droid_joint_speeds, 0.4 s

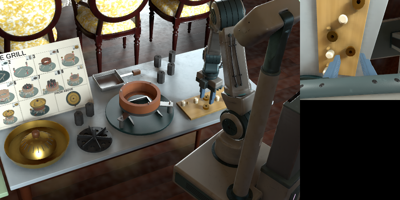R joints 4 17 -32 138 18 28 -136, 334 -176 71, 0 -1 -100, -100 7 0, 44. Torso joints 481. Base. Camera -508 1067 1259, 53 -56 -63, -71 -71 3

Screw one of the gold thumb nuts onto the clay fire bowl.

[0.07, 0.06, 0.06, 0.01, 0.07, -0.05, -0.09, 0.60, 0.000, 0.000, 0.000, 0.000]
